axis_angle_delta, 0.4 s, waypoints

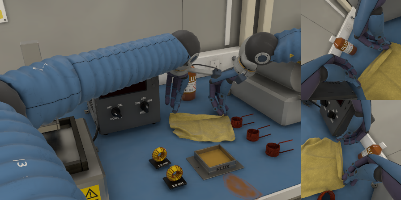R 855 -185 20, 1 0 -100, 91 42 1, 0, tips 12 35 143, 24 41 142, 6 45 143, -11 42 138. L 898 -47 49, 8 15 -99, -91 42 -1, 20, tips 15 -24 144, 23 -59 142, 6 -59 142, -11 -59 138. Camera 144 291 463, 86 -29 -43, -35 -94 -5

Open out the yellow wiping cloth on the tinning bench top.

right position: 0.1 -0.1 0.0; rotation: -0.35 0.16 -0.92 0.1; gripper: 0.0; thumb: 0.5 2.6 -0.4; index: -0.5 -1.2 -0.7; middle: -0.1 -0.8 -0.4; ring: 0.0 0.0 0.0
left position: -4.2 1.5 0.0; rotation: -0.51 -0.02 -0.86 13.1; gripper: 2.0; thumb: 0.0 0.1 0.0; index: 0.0 -0.1 0.0; middle: 0.0 0.0 0.0; ring: 0.0 0.0 0.0
